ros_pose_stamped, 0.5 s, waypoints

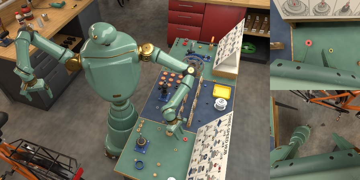R 306 -419 1271, 0 0 -100, 0 -100 0, 110. L 485 382 915, 36 35 -87, 69 -72 0, 46. Base. Camera 1167 89 2143, -68 3 -73, 13 99 -8
right_pose: {position: {x: 0.3056, y: -0.4194, z: 1.2709}, orientation: {x: -1.000, y: -0.002, z: 0.000, w: 0.000}}
right_gripper: {position: 0.1100}
left_pose: {position: {x: 0.4853, y: 0.3820, z: 0.9150}, orientation: {x: -0.897, y: -0.359, z: -0.239, w: 0.098}}
left_gripper: {position: 0.0457}
base: {forward: 0.0000, left: 0.0000, turn_left: 0.000}

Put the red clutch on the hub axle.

right_pose: {position: {x: 0.3058, y: -0.4197, z: 1.2707}, orientation: {x: -1.000, y: -0.002, z: 0.000, w: 0.000}}
left_pose: {position: {x: 0.4858, y: 0.4206, z: 0.8865}, orientation: {x: -0.890, y: -0.373, z: -0.241, w: 0.100}}
